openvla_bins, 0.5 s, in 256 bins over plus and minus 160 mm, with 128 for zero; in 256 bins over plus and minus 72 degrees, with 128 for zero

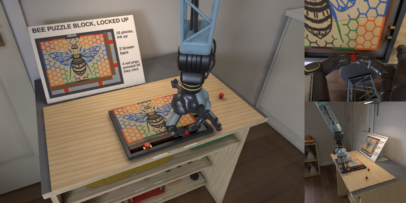R 117 98 775, 3 78 63, 92 -27 30, 11, tips 0 -22 158, 30 107 170, 0 12 161, -30 105 172. Camera 591, 1 -79 -62

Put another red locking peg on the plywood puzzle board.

134 105 115 128 128 128 0 128 128 128 128 122 131 128 128 128 128 124 130
